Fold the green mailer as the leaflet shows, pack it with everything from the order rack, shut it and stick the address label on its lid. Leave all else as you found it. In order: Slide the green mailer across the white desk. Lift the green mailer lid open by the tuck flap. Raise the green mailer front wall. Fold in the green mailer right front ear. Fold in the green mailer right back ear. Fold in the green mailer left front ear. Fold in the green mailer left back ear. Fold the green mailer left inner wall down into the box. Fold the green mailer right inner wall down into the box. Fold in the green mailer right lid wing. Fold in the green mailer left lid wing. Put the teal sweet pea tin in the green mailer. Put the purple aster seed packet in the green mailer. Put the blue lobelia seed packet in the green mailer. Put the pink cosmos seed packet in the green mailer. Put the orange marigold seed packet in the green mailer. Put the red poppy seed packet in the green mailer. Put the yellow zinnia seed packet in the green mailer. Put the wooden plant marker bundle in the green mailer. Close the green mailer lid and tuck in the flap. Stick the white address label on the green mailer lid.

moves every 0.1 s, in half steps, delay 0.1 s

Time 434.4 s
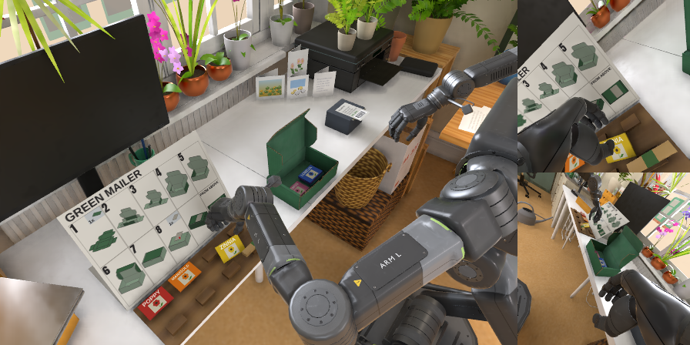C544 R614679476484599498403484485031t515524624i521570626m504570625r487571622l472572609e717606489 L476691397499600500576501435027t516472623i521431625m504429625r487428622l473428610e519634306

L496500499500500500500t499505502i500500501m500501501r500503500l500501500
Lt499503502i500502501m500503501r500505500l500505500
Lt499502502i500502501m500504501l500505500
Lt500497500i500505500m500505500r500505500
Lt500495500i500505500m500506500r500505500l500506500
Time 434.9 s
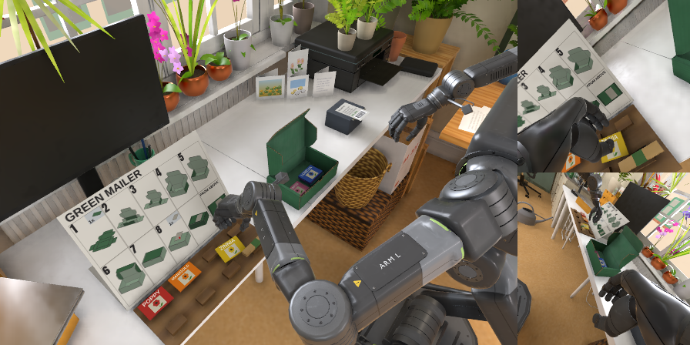C544 R614679476484599498403484485031t515524624i521570626m504570625r487571622l472572609e717606489 L478690398500600500576500435021t515471624i521436625m504435626r487434622l473435610e520634306

Li500505500m500506500r500505500l500506500
Lt500504500i500495500m500496500r500496500l500494500
Lt500511500i500488500m500488500r500489500l500487500
Lt500516500i500483500m500484500r501489500l500486500
Lt500516500i500484500m500484500r500484500l500484499
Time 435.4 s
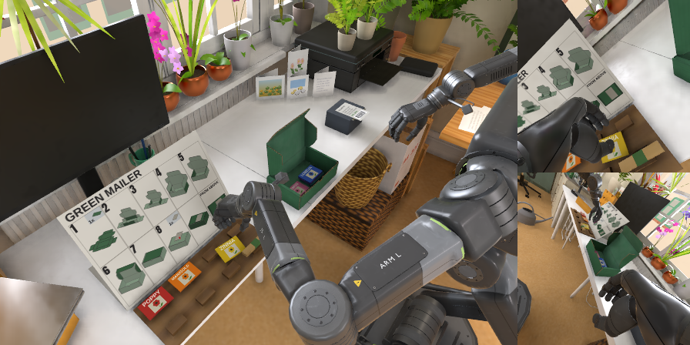C544 R614679476484599498403484485031t515524624i521570626m504570625r487571622l472572609e717606489 L478690398499600500576501435030t515476624i521431626m504430626r487430622l472429610e520634306

Ll500488499
hold
Li500498500
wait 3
L500498500t500503500i500497500m500497500r500497500l500497500
L500496500
L500498500
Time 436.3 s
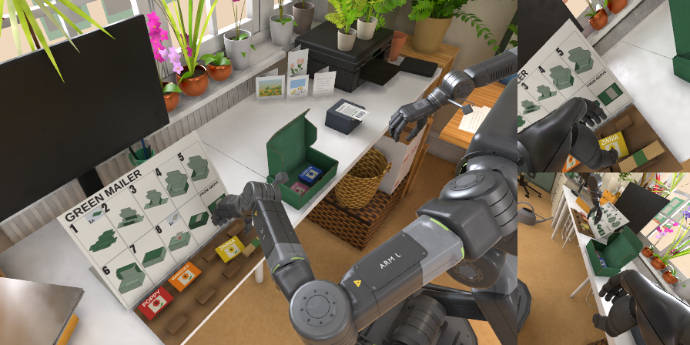C544 R614679476484599498403484485031t515524624i521570626m504570625r487571622l472572609e717606489 L478690397499600500576501435060t515491624i521416626m504416626r487415622l472413609e520634306

L498518502
L500536500
L508524489
L515494471t500501500i500499500m500499500r500499500
L525470445
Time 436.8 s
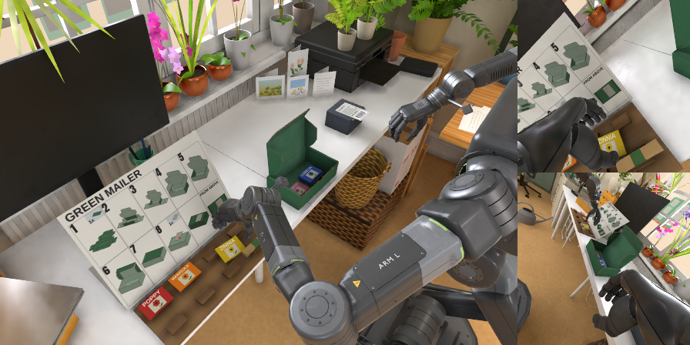C544 R614680476484599498403484485031t515524624i521570626m504570625r487571622l472572609e717606489 L478694396500600500576500435063t515492624i521414626m504415626r487414622l472412609e521634305

L540470435
L560478472
L576490530
L581496572
L579498584e476550561
